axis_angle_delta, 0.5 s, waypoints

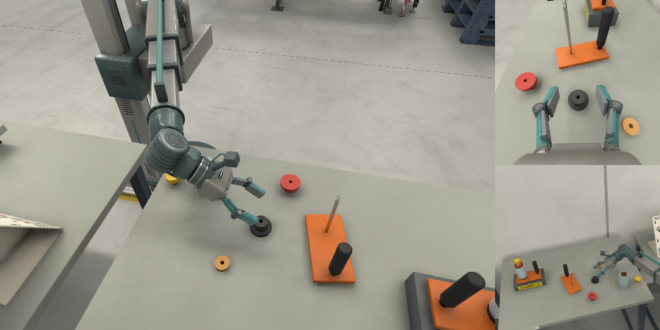R 530 -664 87, 83 -2 -56, -2 -100 0, 64. Camera 603 -1052 644, -16 66 -73, 97 22 0

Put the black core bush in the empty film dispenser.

position: 1.4 0.0 -5.8; rotation: -0.15 0.98 -0.13 0.2
